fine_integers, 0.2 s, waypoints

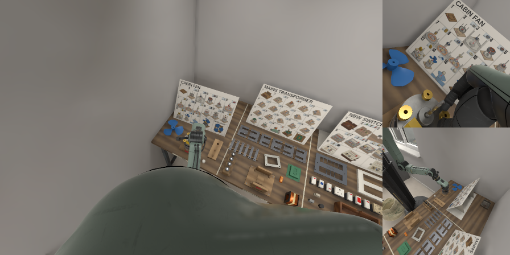R 569 -197 105, 5 -2 -100, 89 -46 5, 4, tips 15 39 148, 23 70 150, 8 53 77, -14 50 69. Base. Head -17 57. Camera 96 -20 1001, 52 -16 -84, -30 -95 0
56893,-19740,10526,26467,16155,512,388,1536,3873,14791,2292,7036,14989,810,5305,7748,-1359,5038,6910,0,0,0,-3024,10005

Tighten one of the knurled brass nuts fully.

56965,-19898,10369,27935,13271,323,0,2618,7177,13487,2726,3920,13503,807,5353,7621,-1357,5074,6832,-6,0,0,-3030,10004
